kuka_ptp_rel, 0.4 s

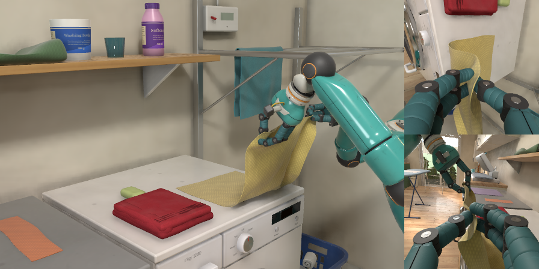R joints 94 -5 -44 120 27 -62 110, 264 319 1086, 8 100 -3, 98 -7 16, 0, tips 0 -6 146, 12 6 147, -12 7 148. L joints -35 64 112 112 -66 96 -7, 263 548 1067, 64 -9 -76, 76 -9 65, 0, tips 0 5 147, 12 -5 147, -12 -4 148. Torso joints 333. Camera -362 1394 1317, 69 -69 -23, -71 -71 0

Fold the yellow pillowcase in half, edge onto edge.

R: PTP_REL {A1 -5.50, A2 0.17, A3 -3.57, A4 1.09, A5 -1.41, A6 2.98, A7 -0.04}
L: PTP_REL {A1 3.77, A2 -6.84, A3 -4.88, A4 5.31, A5 -1.72, A6 -2.57, A7 -2.73}
